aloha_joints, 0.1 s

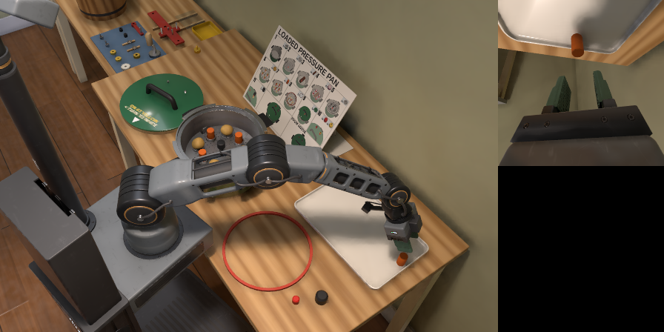R joints 44 63 56 -22 41 46, 520 -500 117, 10 -43 -90, 97 24 0, 40. Torso joints 543. Base. Camera -262 -660 1254, 46 44 -77, 69 -73 0
[0.760, 1.104, 0.970, -0.376, 0.712, 0.809, 0.43, 0.543, 0.000, 0.000, 0.000]

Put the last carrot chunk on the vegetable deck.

[0.770, 1.183, 0.900, -0.381, 0.684, 0.807, 0.43, 0.543, 0.000, 0.000, 0.000]
